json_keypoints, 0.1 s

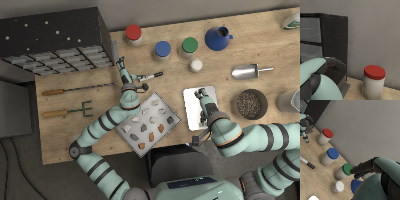R 403 -49 356, 0 0 -100, 100 0 0, 81, tips 13 -10 103, 18 89 104, 3 89 105. L 627 165 176, 56 -50 -66, -74 -66 -12, 81, tips 12 24 96, 18 -102 96, 3 -103 97. Camera 384 138 1047, 10 -3 -99, -14 -99 1
{"right": {"points": [402.7, -49.1, 476.3, 352.2, -49.4, 356.4, 452.8, -49.3, 356.2], "thumb": [12.6, -10.2, 103.3], "index": [17.8, 89.0, 104.3], "middle": [3.4, 89.4, 105.3]}, "left": {"points": [559.9, 225.0, 254.9, 589.9, 131.3, 169.8, 664.2, 198.0, 182.0], "thumb": [12.5, 23.7, 95.9], "index": [17.6, -101.9, 96.1], "middle": [3.4, -103.2, 97.2]}}

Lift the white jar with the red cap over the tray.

{"right": {"points": [402.8, -49.4, 476.2, 352.4, -49.6, 356.3, 453.0, -49.5, 356.2]}, "left": {"points": [578.1, 226.0, 220.4, 622.2, 127.3, 148.0, 689.1, 201.9, 157.0], "thumb": [12.5, 23.9, 95.8], "index": [17.6, -102.0, 96.0], "middle": [3.4, -103.3, 97.1]}}
